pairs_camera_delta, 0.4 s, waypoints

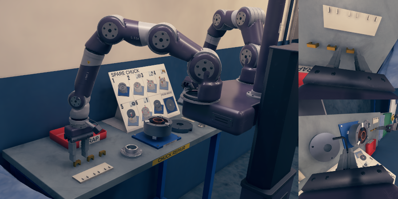R 158 11 1558, -52 80 -29, -42 -54 -73, 5. L -262 208 1182, -8 95 30, -68 17 -71, 42. Base. Camera 616, 7 -95 -30

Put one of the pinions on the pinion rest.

R: position x=+0 y=+0 z=+0 rotation rx=-0.1 ry=+0.0 rz=+0.1 grip=-5 | L: position x=+57 y=-55 z=+25 rotation rx=-1.1 ry=+15.4 rz=+4.5 grip=-1
